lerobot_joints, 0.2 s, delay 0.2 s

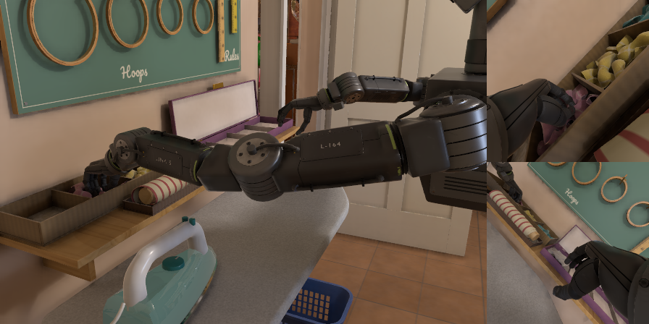R joints 70 72 -68 129 42 -49 52, 529 -211 1086, 41 13 -90, 86 28 43, 44, tips 13 11 105, 17 68 105, 4 68 105, -11 69 102, -23 70 92. L joints 72 21 -49 33 53 -40 -1, 792 267 995, 29 -3 -96, -95 10 -29, 0, tips 17 -42 100, 21 -49 105, 3 -45 103, -10 -44 102, -23 -46 92. Torso joints 747. Base. Camera 37 911 1366, 48 -82 -30, -87 -50 0
{"right_j1.pos": 69.7, "right_j2.pos": 72.0, "right_j3.pos": -68.1, "right_j4.pos": 128.6, "right_j5.pos": 41.6, "right_j6.pos": -49.3, "right_j7.pos": 52.5, "right_grip.pos": 55, "right_thumb_x.pos": 12.6, "right_thumb_y.pos": 11.0, "right_thumb_z.pos": 104.8, "right_index_x.pos": 17.5, "right_index_y.pos": 68.2, "right_index_z.pos": 105.4, "right_middle_x.pos": 3.5, "right_middle_y.pos": 68.1, "right_middle_z.pos": 105.4, "right_ring_x.pos": -10.5, "right_ring_y.pos": 68.6, "right_ring_z.pos": 102.3, "right_little_x.pos": -23.3, "right_little_y.pos": 70.3, "right_little_z.pos": 91.7, "left_j1.pos": 72.4, "left_j2.pos": 20.7, "left_j3.pos": -49.1, "left_j4.pos": 33.0, "left_j5.pos": 53.4, "left_j6.pos": -39.6, "left_j7.pos": -1.3, "left_grip.pos": 0, "left_thumb_x.pos": 17.1, "left_thumb_y.pos": -41.8, "left_thumb_z.pos": 100.2, "left_index_x.pos": 20.9, "left_index_y.pos": -49.5, "left_index_z.pos": 105.2, "left_middle_x.pos": 3.5, "left_middle_y.pos": -45.2, "left_middle_z.pos": 103.3, "left_ring_x.pos": -10.1, "left_ring_y.pos": -44.2, "left_ring_z.pos": 102.3, "left_little_x.pos": -23.0, "left_little_y.pos": -45.6, "left_little_z.pos": 91.7, "t1.pos": 747.5, "forward.pos": 0.0, "left.pos": 0.0, "turn_left.pos": 0.0}

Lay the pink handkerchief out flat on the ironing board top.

{"right_j1.pos": 69.7, "right_j2.pos": 72.0, "right_j3.pos": -68.0, "right_j4.pos": 128.6, "right_j5.pos": 41.6, "right_j6.pos": -49.3, "right_j7.pos": 52.5, "right_grip.pos": 55, "right_thumb_x.pos": 12.8, "right_thumb_y.pos": 10.8, "right_thumb_z.pos": 104.8, "right_index_x.pos": 18.2, "right_index_y.pos": 68.2, "right_index_z.pos": 105.4, "right_middle_x.pos": 3.5, "right_middle_y.pos": 68.8, "right_middle_z.pos": 105.3, "right_ring_x.pos": -10.5, "right_ring_y.pos": 68.4, "right_ring_z.pos": 102.3, "right_little_x.pos": -23.3, "right_little_y.pos": 70.4, "right_little_z.pos": 91.7, "left_j1.pos": 73.0, "left_j2.pos": 21.7, "left_j3.pos": -49.1, "left_j4.pos": 35.7, "left_j5.pos": 52.5, "left_j6.pos": -41.7, "left_j7.pos": 0.5, "left_grip.pos": 0, "left_thumb_x.pos": 16.6, "left_thumb_y.pos": -57.6, "left_thumb_z.pos": 91.1, "left_index_x.pos": 16.4, "left_index_y.pos": -33.4, "left_index_z.pos": 99.2, "left_middle_x.pos": 3.7, "left_middle_y.pos": -41.7, "left_middle_z.pos": 101.5, "left_ring_x.pos": -10.1, "left_ring_y.pos": -43.2, "left_ring_z.pos": 102.3, "left_little_x.pos": -22.9, "left_little_y.pos": -46.1, "left_little_z.pos": 91.7, "t1.pos": 747.5, "forward.pos": 0.0, "left.pos": 0.0, "turn_left.pos": 0.0}
